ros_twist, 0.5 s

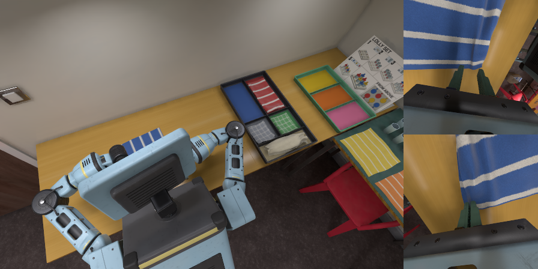R 336 -111 836, 0 0 -100, 100 0 0, 2. L 393 120 884, -29 0 -96, -96 0 29, 32. Base. Camera 9 -39 1943, 41 -22 -89, -41 -91 4

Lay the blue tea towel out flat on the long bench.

right_twist: {linear: {x: 0.000, y: 0.000, z: 0.000}, angular: {x: 0.00, y: 0.00, z: 0.00}}
right_gripper: {position: 0.002}
left_twist: {linear: {x: -0.025, y: 0.018, z: 0.087}, angular: {x: 0.01, y: -0.29, z: 0.00}}
left_gripper: {position: 0.039}
cmd_vel: {linear: {x: 0.000, y: 0.000}, angular: {z: 0.000}}
